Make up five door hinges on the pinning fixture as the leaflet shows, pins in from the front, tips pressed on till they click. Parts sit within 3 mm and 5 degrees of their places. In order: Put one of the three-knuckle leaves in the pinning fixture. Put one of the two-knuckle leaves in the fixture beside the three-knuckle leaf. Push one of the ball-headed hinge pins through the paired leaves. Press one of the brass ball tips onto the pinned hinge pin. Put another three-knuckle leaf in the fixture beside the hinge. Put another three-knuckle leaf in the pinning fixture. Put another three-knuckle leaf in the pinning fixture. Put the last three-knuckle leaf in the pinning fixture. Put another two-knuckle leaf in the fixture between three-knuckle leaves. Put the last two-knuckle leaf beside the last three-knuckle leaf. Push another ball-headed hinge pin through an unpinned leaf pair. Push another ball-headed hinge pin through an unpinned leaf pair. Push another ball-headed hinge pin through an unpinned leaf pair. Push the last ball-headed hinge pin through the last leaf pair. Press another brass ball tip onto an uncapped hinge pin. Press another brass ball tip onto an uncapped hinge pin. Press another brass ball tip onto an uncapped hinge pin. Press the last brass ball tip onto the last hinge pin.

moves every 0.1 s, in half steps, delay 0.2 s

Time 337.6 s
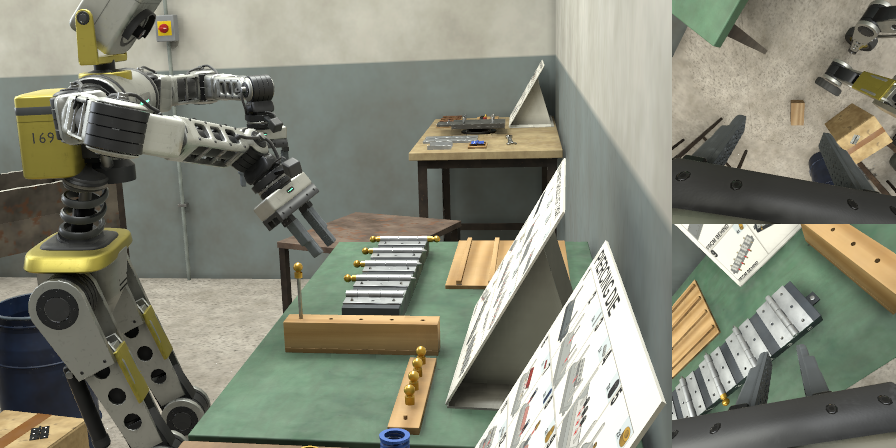C513 R490597639556582487440529425031e414535592 L455593781500600500403500474088e415539842

R488478463521520515500
R487480462521520515500
R488480463523518514500
R490484465523518514500
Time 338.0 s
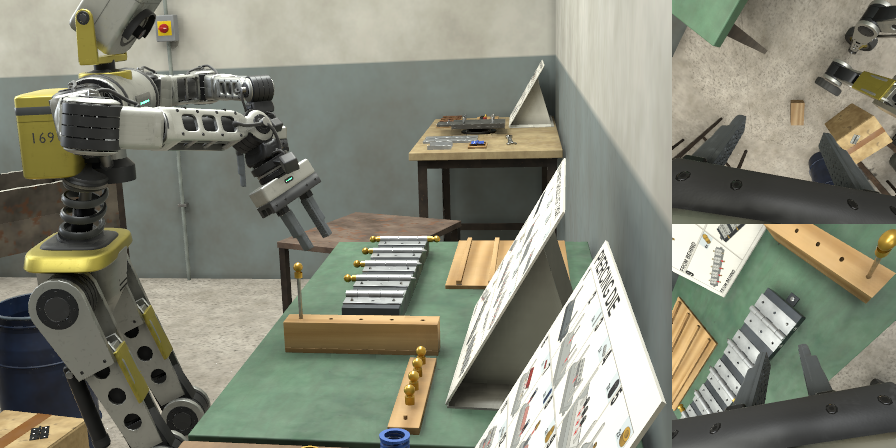C513 R487592630543590495425533442035e406534589 L455593781500600500403500474088e415539842

R491490466521520515503
R491496466521520515500
R491496463523518514500e486494497
R491496463523518514495
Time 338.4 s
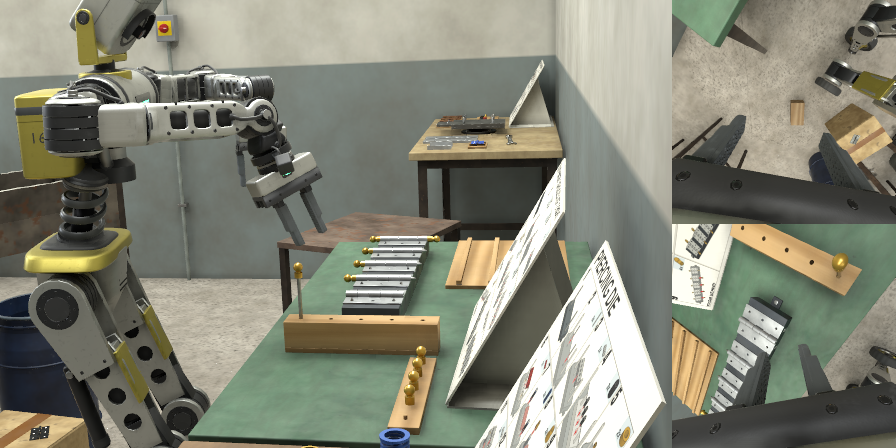C513 R485589623534594505416533457038e402535588 L455593781500600500403500474088e415539842

R493496465521518515500
R493498465523518517500
R494496466524520515500
R494494463521520515500
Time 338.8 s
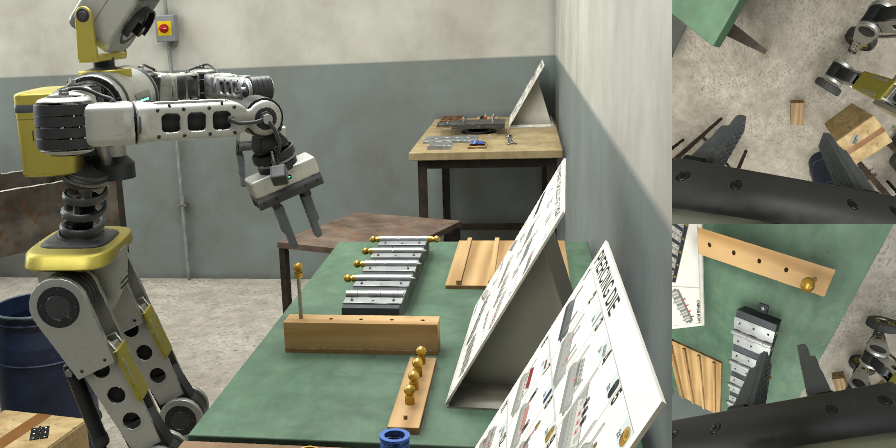C513 R483588614524595519407528478033e400534587 L455593781500600500403500474088e415538842

R494494463521518515500
R494494466521518515500
R493494465521520515500
R493494465523518514500
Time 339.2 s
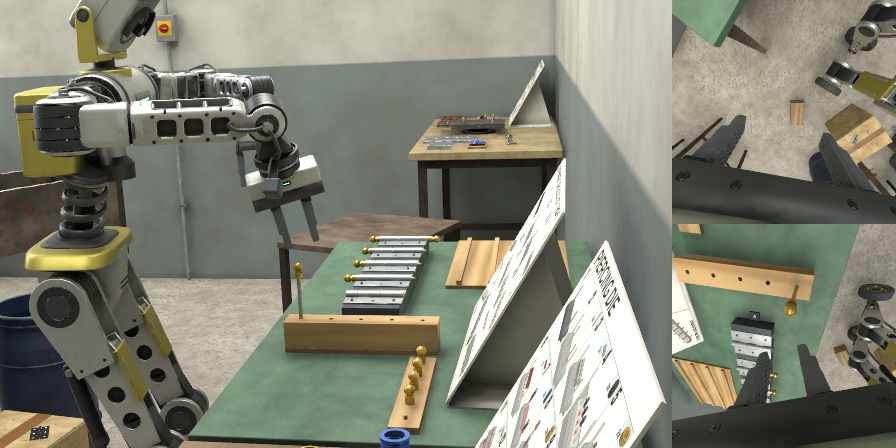C513 R482587607517594531402520494033e401534588 L455593781500600500403500474088e415538842

R494496466523518514500
R494496466521518515500
R497502469518516513500
R498512473514514511500
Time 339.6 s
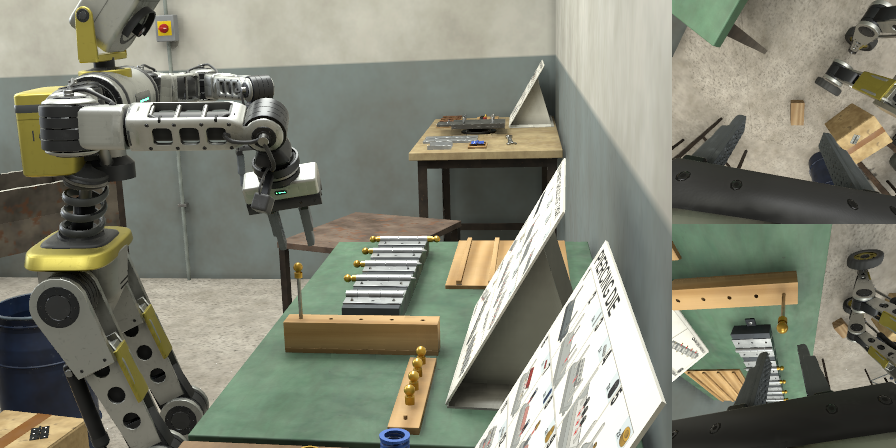C513 R480586599512588546401507512033e403534588 L455593781500600500403500474088e415538842

R498526484509508508500
R500532494503504503500
R500522497
hold
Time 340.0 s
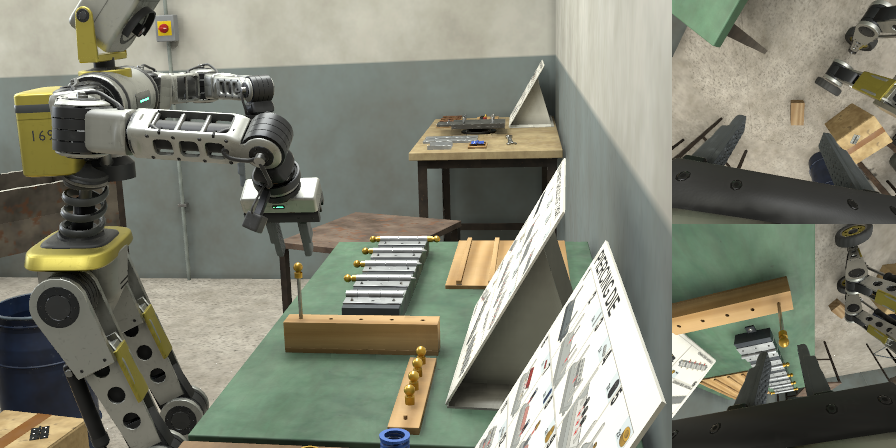C513 R480590595510585552402500519033e406536589 L455593781500600500403500474088e415538842

R500500500500500500500
hold
hold
R501512510500500500503
R503524520500500500496
